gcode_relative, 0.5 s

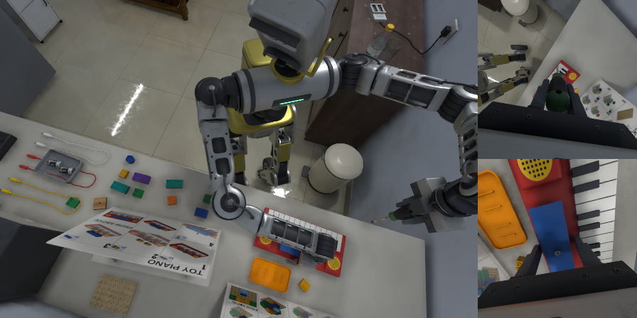R 510 -23 50, 0 0 -100, -82 57 0, 64. L 487 178 352, 0 0 -100, 98 -18 -1, 32. Base. Camera 477 -294 937, -37 16 -92, 27 96 6

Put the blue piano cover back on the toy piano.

T1 G91 G1 X-3.9 Y-1.6 Z42.5 A1.8 B0.0 C-3.4 S64.4
T2 G91 G1 X0.2 Y-0.7 Z0.0 A0.0 B0.0 C0.0 S22.6
